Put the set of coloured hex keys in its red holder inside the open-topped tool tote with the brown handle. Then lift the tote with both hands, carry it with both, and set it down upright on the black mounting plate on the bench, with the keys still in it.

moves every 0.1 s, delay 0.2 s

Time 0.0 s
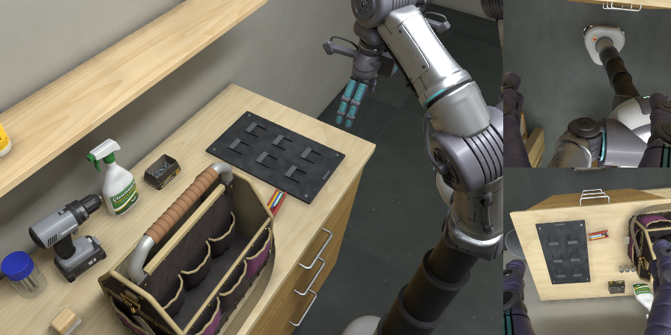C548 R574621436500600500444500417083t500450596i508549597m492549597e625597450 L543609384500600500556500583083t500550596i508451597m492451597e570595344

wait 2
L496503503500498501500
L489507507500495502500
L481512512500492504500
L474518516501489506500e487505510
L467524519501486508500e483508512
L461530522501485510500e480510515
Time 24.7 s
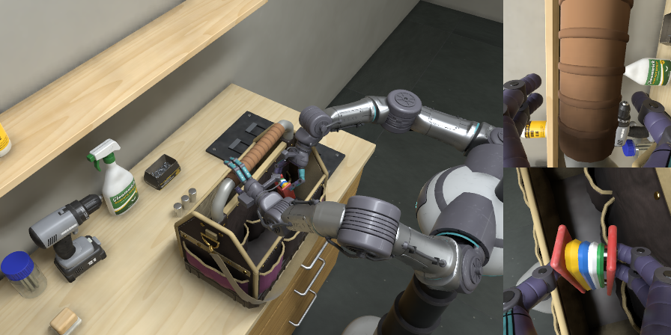C548 R523711426462584461429500570030t500480595i508522596m492521596e593677457 L490684412435510575507599493062t500537596i508464597m492464597e548643349

R500524500
R500520500
R500519500
R500518500
R500518501t500533482m500469483
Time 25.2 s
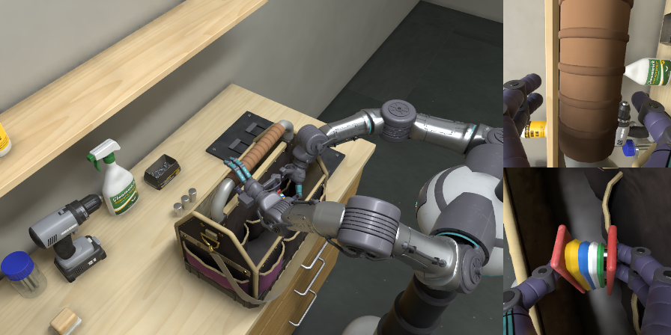C548 R522725426462584461429500570030t500480595i508522596m492521596e592684457 L490684412435510575507599493062t500537596i508464597m492464597e548643349

R500517501
R500515500t500527488i500475490m500475489
R501509499t500510497i500491498m500491498
R501502500t500500499i500501500m500501500
Ri500501500
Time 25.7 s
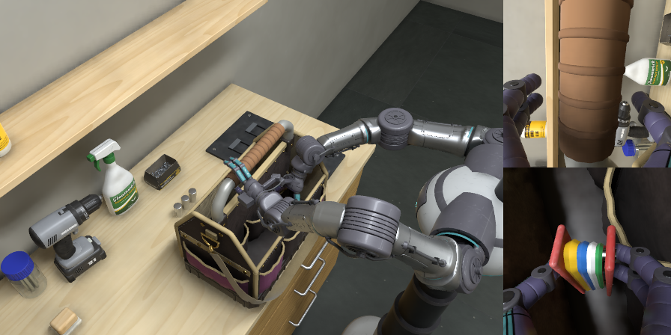C548 R522733426462584461429500570031t500478595i508521596m492521596e592689455 L490684412435510575507599493062t500537596i508464597m492464597e548643349

Rt500501500i500501500m500501500
Rt500501500i500501500m500501500
R500500500t500497500i500503500m500504500
Rt500496501
Rt500496501
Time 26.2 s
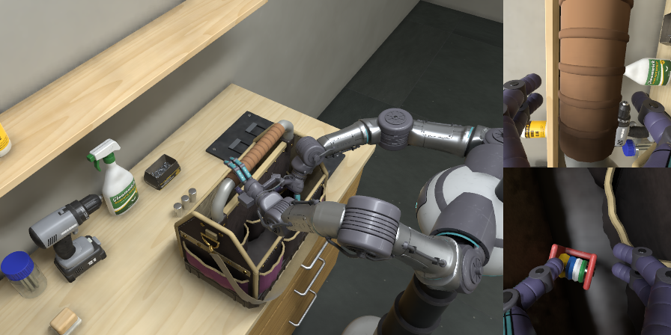C548 R522733426462584461429500570034t500478595i508523596m492523596e592689455 L490684412435510575507600493062t500537596i508464597m492464597e548643349

Rm500501501
hold
hold
R500486500
R500471500i500500501
R501461500502500502500
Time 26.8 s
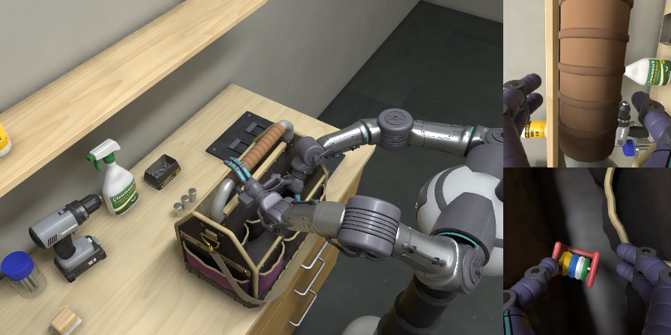C548 R522731426462584461429500570040t500474596i508525596m492526597e592688456 L490684412435510575507599493062t500537596i508464597m492464597e548643349

R502459500505501504500
R504465499509501507500
R507473499512501510500
R509478500514501511500
R511480500514501512500
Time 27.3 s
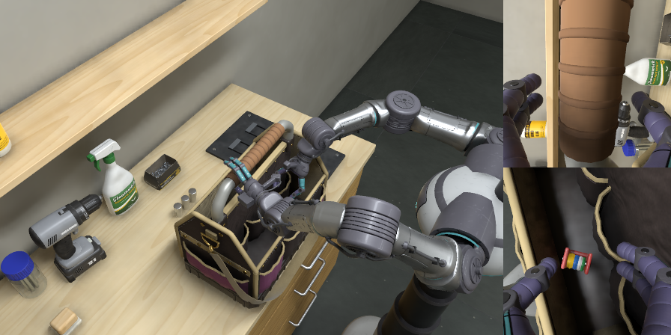C548 R523713426453584472430485570040t500474596i508525597m492526597e595675460 L490684412435510575507600493062t500537596i508464597m492464597e548643349

R512482500515501512500
R513482500514501512500
R512482501514501512500
R512482502514501512500
R512483503515501512500
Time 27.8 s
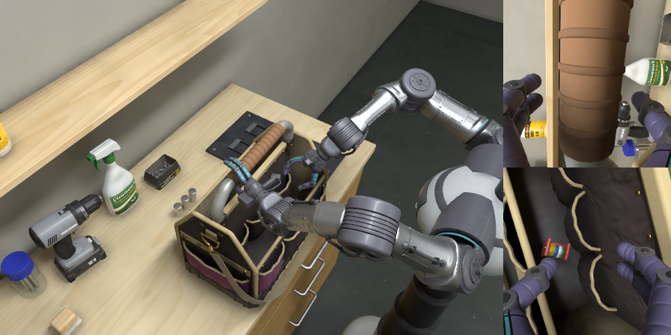C548 R529703427435576494439452563040t500474596i508525597m492526597e600662464 L490684412435510575507600493062t500537596i508464597m492464597e548643349

R512483504515501512500
R511483505515501511500
R510483507515501511500t500498501i500502500m500502500
R508484509514501512500t500495501i500505500m500505500
R506484510514501512500t500492500i500509500m500508500
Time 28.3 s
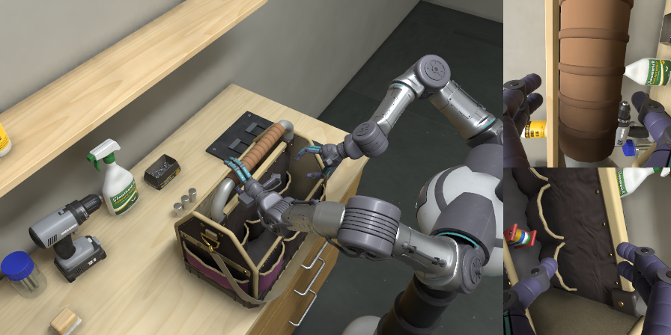C548 R535693430420559514453425547041t500473596i508526597m492526597e605653463 L490684412435510575507600493062t500537596i508464597m492464597e548643349

R503484512514501512500t500490500i500511500m500511500
R499485513515501512500t500492500
R495487514515502512500
R492489515514502512500
R489492514514501511500
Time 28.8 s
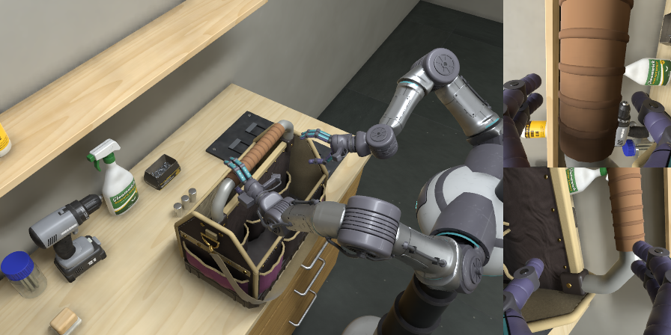C548 R535685437410534528473407525064t500462597i508537597m492537597e608650463 L490683412435510575507600493062t500537596i508464597m492464597e548643349

R487494512513501510500
R488497509511501509500
R490500506508501507500
R494500503e495507500
hold
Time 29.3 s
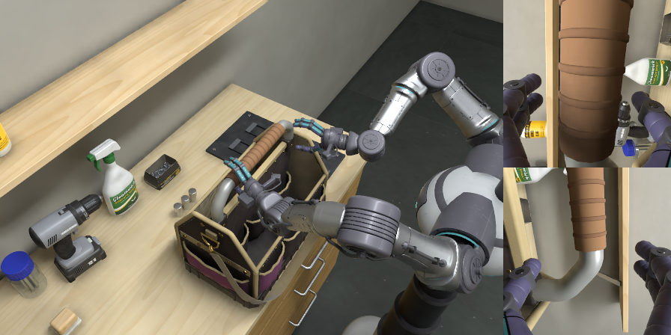C548 R529682442407511535490401505065t500462597i508538597m492538597e605652462 L490684412435510575507600493062t500537596i508464597m492464597e548643349

hold
hold
R489501504 L499500502
R477503509501499500500 L498500503
R469504512 L497501504
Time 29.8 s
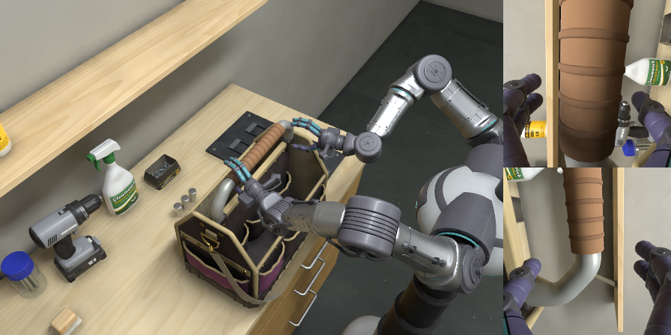C548 R527682443407510535491401504065t500462597i508538597m492538597e604653462 L490683412435510575507600493062t500537596i508464597m492464597e548643349

R468503512 L497501504499501500500
R472503510 L498501503
R479502507 L498500502
R489501504 L499500501
hold
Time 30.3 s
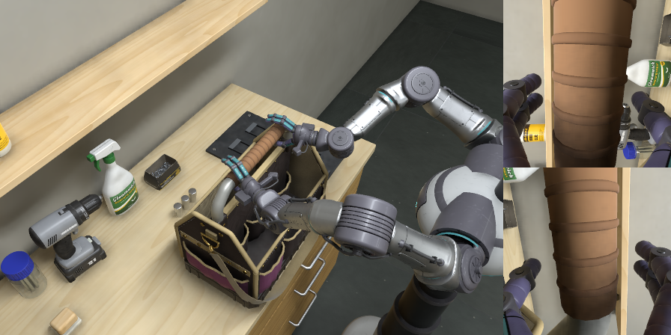C548 R512684449407510535491400503065t500462597i508538597m492538597e598659458 L489684414436511576507599492062t500537596i508464597m492464597e547644351

hold
Rt500502500i500499500 Lt500497501i500502500m500502500
R500499500t500505500i500496500m500496500 Lt500494501i500505500m500505500
hold
Ri500496500 Lt500497500i500505500m500505500
Ri500496500m500496500 Li500505500m500505500
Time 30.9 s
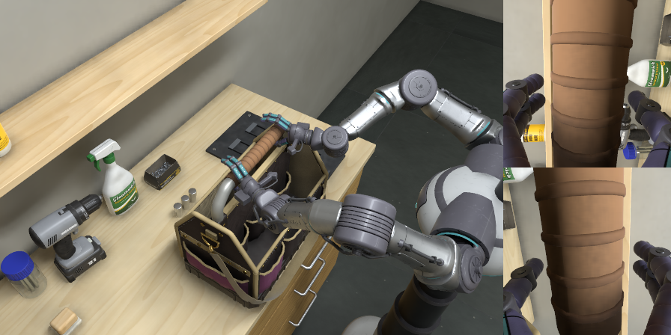C548 R511684449407510534491400503059t500465597i508535597m492535597e597660457 L489684414436511576507599492054t500532596i508468597m492468597e547645351

Ri500496500m500496500 Lt500499500i500505500m500505500
Rt500502500i500496500m500496500 Lt500498500i500505500m500505500
Ri500496500m500496500 Lt500497500i500505500m500505500
Rt500503500i500496500m500496500 Lt500497500i500505500m500505500
Rt500503500i500496500m500496500 Lt500496500i500505500m500505500
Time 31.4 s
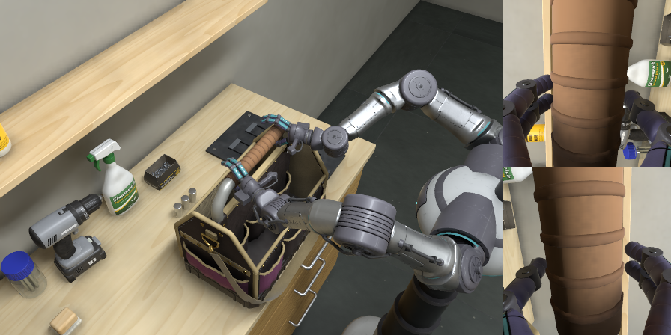C548 R511684449407510534491400503050t500468597i508529597m492530597e597660457 L489684414436511576507599492043t500530596i508475597m492475597e547644351

Rt500503500i500495500m500496500 Li500505500m500505500
Rt500503500i500495500m500495500 Lt500495500i500505500m500505500
Rt500503500i500495500m500495500 Lt500495500i500505500m500505500
Rt500503500i500495500m500495500 Lt500495500i500505500m500505500
Rt500504500i500494500m500495500 Lt500495500i500505500m500505500
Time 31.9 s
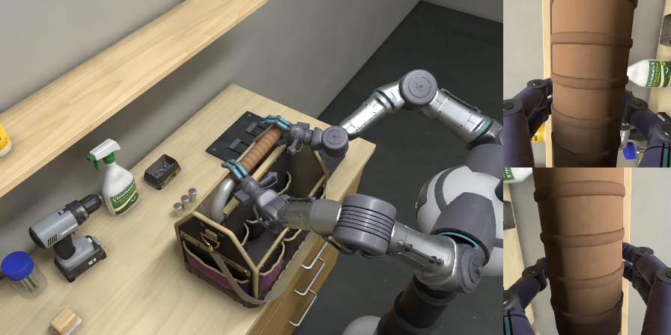C548 R511684449407510534491400503041t500471597i508523597m492524597e597660457 L489684414436511576507599492032t500524596i508481597m492481597e547644351

Rt500504500i500494500m500494500 Lt500495500i500505500m500505500
Rt500505500i500494500m500494500 Lt500494500i500505500m500505500
Rt500505500i500494500m500494500 Lt500494500i500505500m500505500
Rt500506500i500494500m500494500 Lt500494500i500505500m500505500
Rt500506500i500494500m500494500 Lt500494500i500505500m500505500
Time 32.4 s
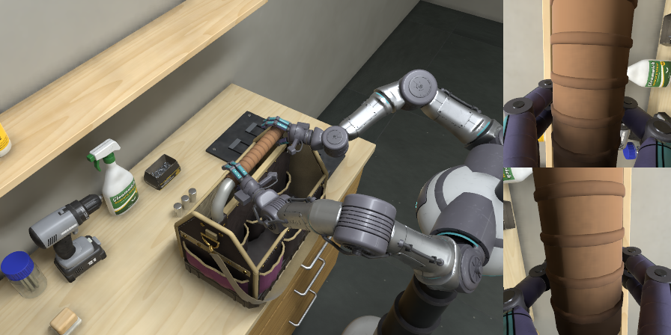C548 R511684449407510534491400503027t500478597i508515597m492516597e597660457 L489684414436511576507599492017t500516596i508488597m492488597e547644351

Rt500506499i500494499m500494499 Lt500494500i500505500m500505500
Rt500507499i500494499m500494499 Lt500494500i500505500m500506500
Rt500506500i500494500m500494500 Lt500494500i500506500m500506500
Rt500505500i500495500m500495500 Lt500494500
Rt500505500i500495500m500495500 Lt500487493i500510495m500509495
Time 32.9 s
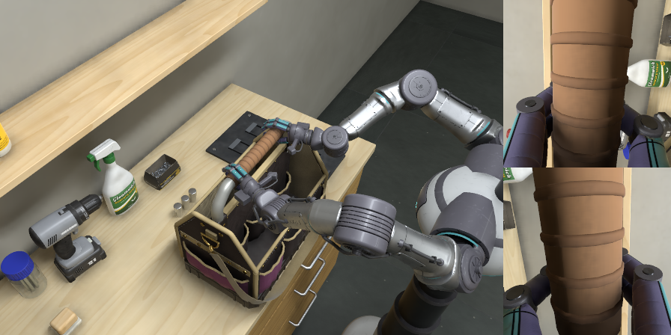C548 R511684449407510534491400503010t500487596i508507597m492508597e597660457 L489684414436511576507599492002t500508597i508494597m492495597e547645351

Rt500505500i500496500m500495500 Lt500477483i500520487m500517488
Rt500505500i500499500m500496500 Lt500472473i500526480m500522483
Rt500505500 Lt500474474i500524481m500520484
Rt500505500 Lt500477479i500521484m500515489
Rt500504498i500495498m500496498 Lt500483485i500515490m500509495
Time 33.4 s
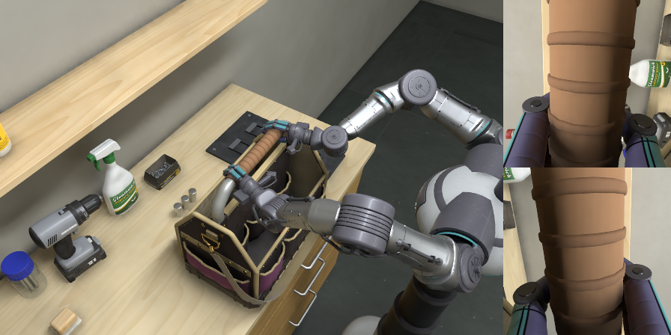C548 R511684449407510534490401503000t500494596i508503597m492502597e597660457 L488684415436511576507599492000t500496589i508505590m492508589e546645351

Rt500514490i500486492m500487492 Li500512493m500507497
Rt500524478i500477484m500478484 Lt500484487i500513492m500510495
Rt500527472i500475480m500475480 Lt500484489i500517488m500514490
R502498499t500524477i500478483m500480485 L502498500t500484490i500520487m500517489
R501492500t500519482i500484488m500488492 L500491501t500485491i500518488m500515490
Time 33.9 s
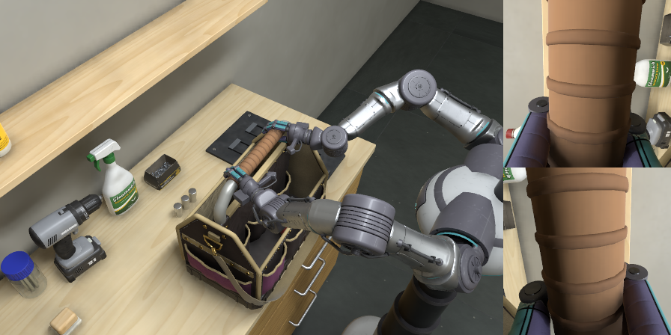C548 R510684449407510535491401503000t500503589i508493591m492491589e597660457 L488684414436511576507599492000t500493589i508505591m492508591e547645351

R500483503t500519484i500486491m500491495 L500482503t500489494i500514492m500510495
R504471510501500501500t500518485i500489492 L504469510500501500500t500485490i500515490m500511493
R511465517t500515489i500488491m500490493 L511465518t500482486i500517487m500514490
R517467527e521485518 L516468528500502500500t500480483i500520484m500516487
R519475535i500486489m500489491e524490523 L519476535
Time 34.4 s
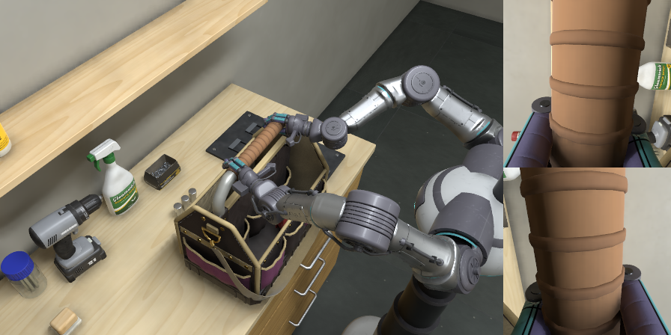C548 R511676453407509535492400502000t500505588i508492591m492490590e601655459 L489675419436510576507599492000t500495590i508506592m492508592e550641352

R520484539e525493523 L520484539499502500500t500481485
R521490539e525496521 L521489539499503500500t500482485m500515489
R521492538500500499500e524499520 L521492539500503500500
R521493539e524501519 L521494539500503499500
R521495540500501499500e523502517 L521495539499503499500
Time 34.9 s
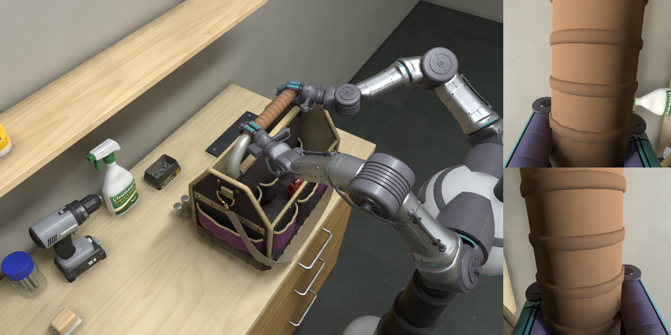C548 R520668474407508535492400502000t500505588i508492591m492490590e614653471 L498668439439509579505600493000t500494589i508506592m492509591e556637368

R521496540e522503514 L522495539499503500500
R521497539e521504513 L522495539499503500500
R521497538500500500500e520504511 L521496538499503500500t500482486i500520483
R521497538t500515490i500486488m500490493 L521497538499503500500
R520498538 L520498538500504500500
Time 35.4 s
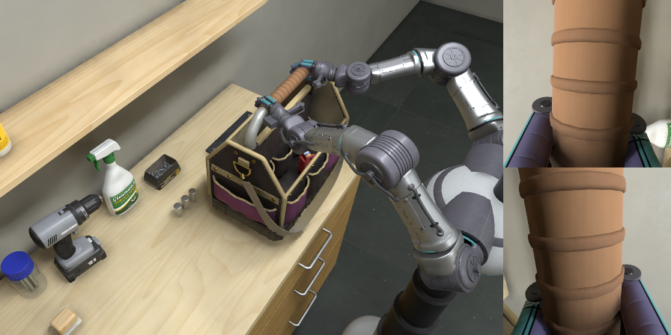C548 R530668496407507536493400502000t500505588i508492590m492490590e626657480 L508668462443508582505600494000t500494590i508506592m492509591e563641385

R520499538 L520499538
R519501538 L520500537499503500500e507524526
R519503536499501499500 L519502535499503501500e503528522
R517506532t500515489i500486489m500489491 L517505532499503501500e499534519
R514510525500500499500 L515509526499503500500e495535514
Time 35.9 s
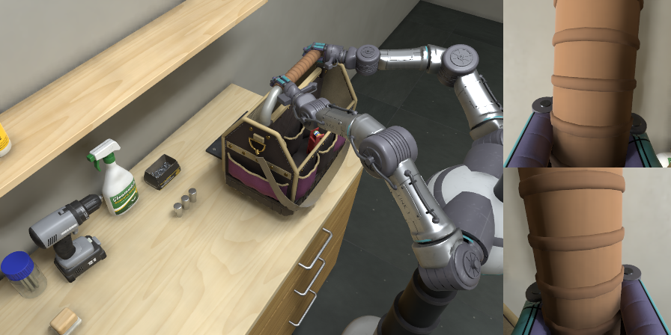C548 R540669517407507537494400502000t500505589i508492590m492490590e633662485 L518670483447507585504600494000t500495590i508506592m492509591e568654399

R510513518 L512512518499503500500e493533510
R506514509 L506513509e495527506
R503514502 L503513502
R502512499 L502510498t500482487i500521482m500514490
R501509497 L502508497
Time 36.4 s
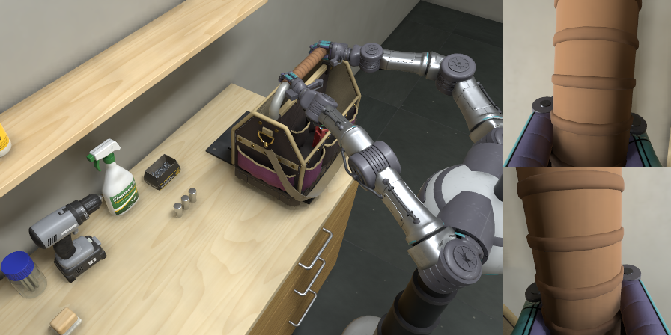C548 R545677527407506537494400502000t500505589i508492590m492490590e635672487 L522678494449507586504600495000t500495590i508506592m492509591e566671405

R501504497
R501500497 L502499496
hold
hold
Rt500514490i500485488m500490492 L501499498
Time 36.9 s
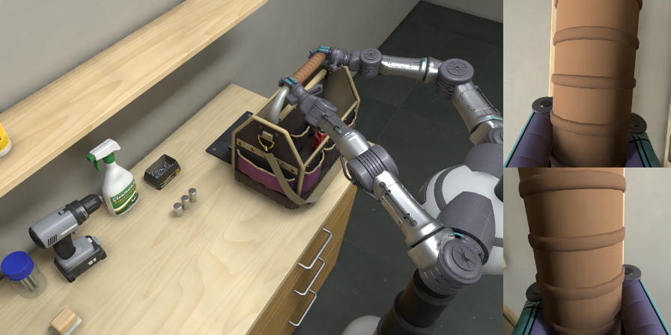C548 R545680527407506537494400502000t500505589i508492590m492490590e635674488 L523680493449506586504600495000t500495590i508506592m492509592e566672405

hold
hold
R500501498 L501501497
R500504498500500500500t500512492i500488491m500492495 L501504498t500486491i500517487m500511492
R500505498t500504498i500496497m500497498 L501504498t500495497i500507496m500504497
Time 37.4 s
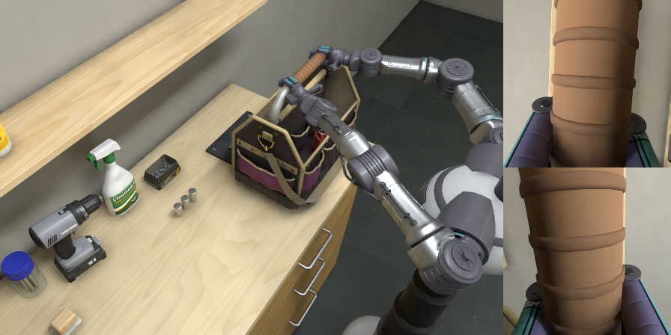C548 R545680527407507537494400502000t500506589i508492590m492491590e635674488 L523680493449506586504600495000t500495590i508506592m492509592e566672405

Rt500499500i500499500m500499500 Lt500501500i500501500m500501500
R499504499i500499499m500499499 Li500501500m500501500
Rt500498500i500499499m500499499 Lt500501500i500501499m500500499
Ri500499499m500499499 Lt500501500m500500499
Rt500494502i500504501m500505501 Lt500506502i500497500m500495501
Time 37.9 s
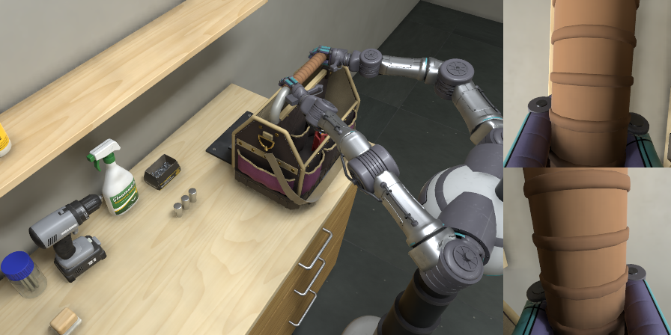C548 R545681527407507537493400502000t500505589i508495591m492494591e635674488 L523680493449507586504600494000t500496590i508503593m492506592e566672405

Rt500486505i500513504m500513504 Lt500512505i500489502m500488504
Rt500480506i500521505m500521505 Lt500518506i500482503m500480505
Rt500476506i500527505m500527505 Lt500525505i500475503m500474504
Rt500481505i500531503m500532503 Lt500527502i500472502m500471503
R502499499t500487502i500521500m500517501 L502501500t500519499i500478499m500484501
Rt500490501i500510500 Lt500509500i500490500m500491500
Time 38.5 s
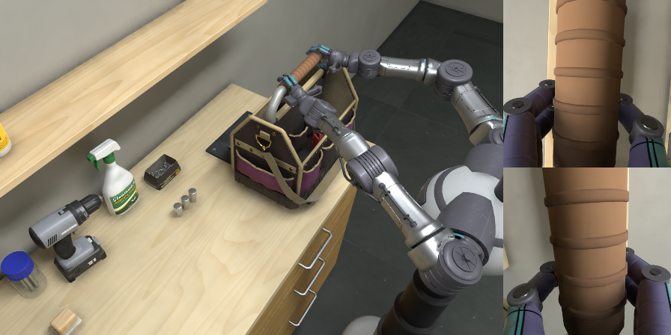C548 R544681527407507536493400502025t500483595i508520597m492519596e635675488 L523681493450507586504600494025t500518595i508480596m492483596e565672405

R500500500t500489500i500505500m500505500 Lt500505501i500495501m500494500
Rt500489500i500505500m500507500 Lt500506502i500496501m500492500
Rt500489500i500507500m500509500 Lt500508501i500493501m500490500
Ri500505500 Lt500508500
Ri500502500 Lt500505500
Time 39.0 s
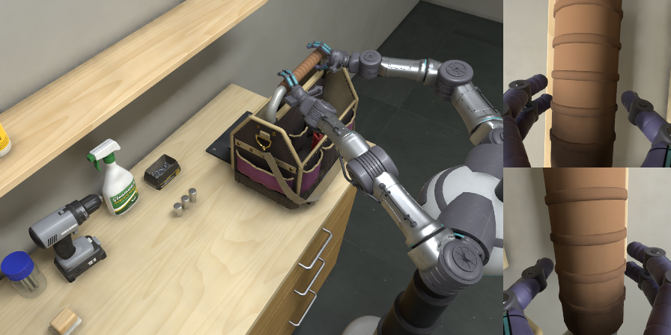C548 R545681527407507537493400502054t500468596i508534597m492532596e635675488 L523681493450508586504600494053t500532596i508466597m492469597e565672405

Li500499500
Li500501500
hold
hold
R502499499 L500500498
R509499496m500500501 L504500491
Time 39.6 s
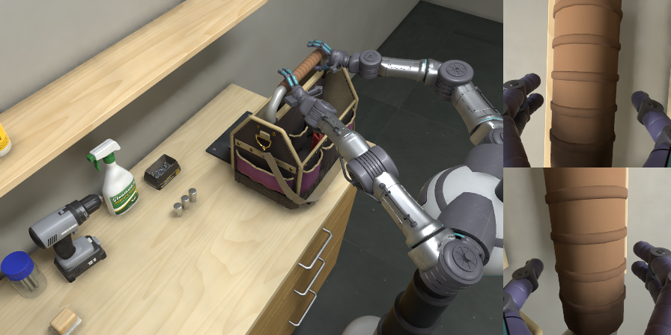C548 R545682527407507537493400502061t500463596i508536597m492536596e635675488 L523681493450508586504600494062t500537596i508464597m492465597e565672405

R518498492 L510498483
R526497489 L515496476
R535497486 L520496467
R542496483 L524497461
R545496482 L526497458
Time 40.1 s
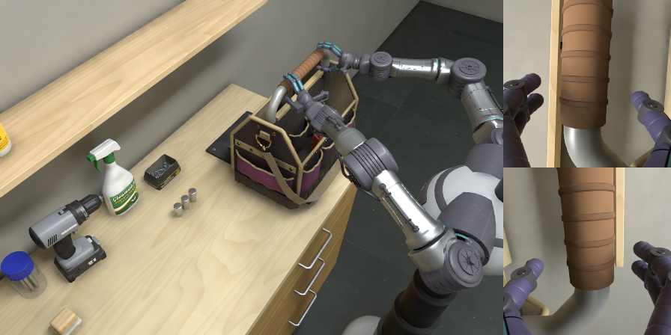C548 R556681522407507537493400502061t500463596i508536597m492536597e648673489 L528680483450507586504600494062t500537596i508464597m492464597e560656395

R541496483 L523498461e495475473
R532497486 L518498469
R521499490 L512499480
L506500490
hold
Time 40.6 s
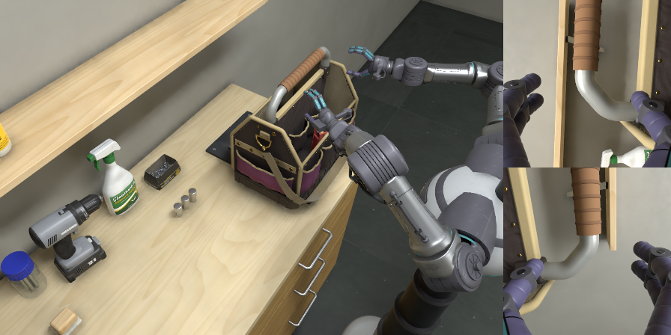C548 R574679515407507537494400502061t500463596i508536597m492536597e668675485 L539679465450507586504600494062t500537596i508464597m492464597e558644383

hold
R500499500
hold
hold
hold
